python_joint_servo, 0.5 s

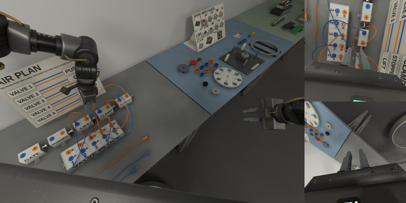R joints 62 71 -67 127 -63 -18 40, 472 -345 248, 41 28 -87, -89 -6 -45, 22. L joints 100 35 -126 102 -79 8 104, 450 374 200, -24 27 -93, 76 65 -1, 22. Torso joints 884. Base. Camera 124 9 750, 59 8 -81, 14 -99 0
right.servo_j([1.084, 1.241, -1.164, 2.210, -1.099, -0.306, 0.695])
right.gripper.move(0.022)
left.servo_j([1.744, 0.614, -2.200, 1.780, -1.380, 0.135, 1.812])
left.gripper.move(0.022)
torso.move(0.884)
base.move(0.000, 0.000, 0.000)

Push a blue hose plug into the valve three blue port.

right.servo_j([1.087, 1.243, -1.163, 2.212, -1.101, -0.302, 0.697])
left.servo_j([1.756, 0.367, -2.361, 1.642, -1.416, 0.381, 1.919])
torso.move(0.882)
